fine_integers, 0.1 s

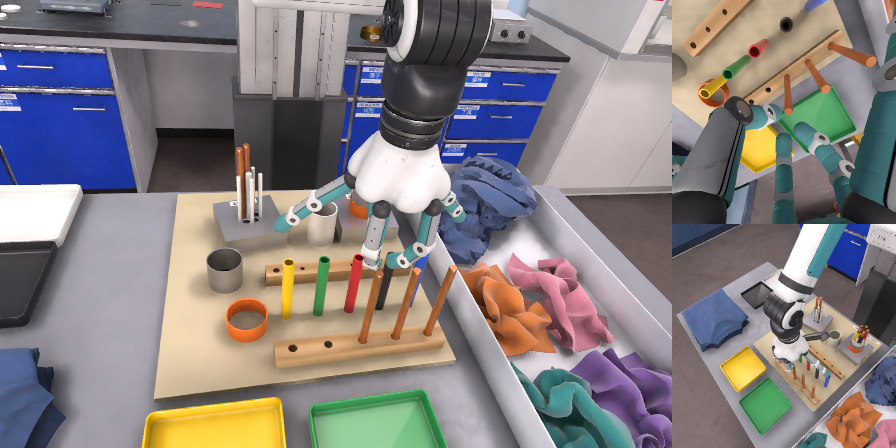R 649 10 211, 0 0 -100, 100 0 0, 20, tips 0 -18 146, 113 -37 129, 11 15 147, -11 15 146, -112 -36 129. Camera 995 -156 548, -74 23 -63, 21 97 11
64893,982,21118,-22157,-22220,47,2037,0,-1758,14624,11281,-3676,12896,1095,1478,14668,-1104,1494,14618,-11220,-3637,12943

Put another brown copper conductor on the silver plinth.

65267,1299,19399,-22203,-22263,-62,2060,0,-1767,14624,11275,-3667,12904,1087,1475,14696,-1095,1496,14584,-11190,-3622,12970
